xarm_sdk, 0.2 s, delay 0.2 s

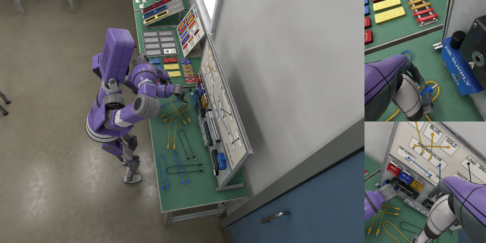R 291 6 504, 0 0 -100, 100 0 0, 72, tips 15 -12 123, 15 106 124, 6 44 74, -10 40 66. L 510 148 65, 33 -40 -85, -1 -91 42, 1, tips 21 -34 107, 19 -54 108, 7 -45 63, -10 -43 55. Base. Camera 153 -886 1576, 17 50 -85, 98 -19 8
right.set_servo_cartesian([291.1, 6.2, 503.9, 180.0, -0.1, 89.9])
right.set_gripper_position(636)
right.move_thumb(15.1, -12.3, 123.0)
right.move_index(15.3, 105.5, 123.8)
right.move_middle(6.0, 43.6, 74.3)
right.move_ring(-10.1, 39.8, 66.5)
left.set_servo_cartesian([510.5, 148.4, 64.8, 153.8, -17.8, 8.1])
left.set_gripper_position(8)
left.move_thumb(20.5, -33.8, 107.2)
left.move_index(19.1, -54.4, 107.9)
left.move_middle(6.8, -45.1, 62.6)
left.move_ring(-10.1, -43.2, 55.4)
base.move(0.0, 0.0, 0.0)

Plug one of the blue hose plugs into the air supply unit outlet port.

right.set_servo_cartesian([291.1, 6.1, 503.9, 180.0, -0.1, 89.9])
right.set_gripper_position(634)
right.move_thumb(14.9, -11.9, 123.1)
right.move_index(15.6, 105.6, 124.2)
right.move_middle(6.0, 43.6, 74.1)
right.move_ring(-10.1, 39.8, 66.4)
left.set_servo_cartesian([530.3, 151.4, 61.6, 154.0, -16.8, 6.6])
left.set_gripper_position(4)
left.move_thumb(21.8, -46.0, 100.3)
left.move_index(20.8, -44.6, 102.1)
left.move_middle(6.8, -45.3, 63.4)
left.move_ring(-10.1, -43.2, 55.3)
base.move(-0.2, -0.2, 0.0)
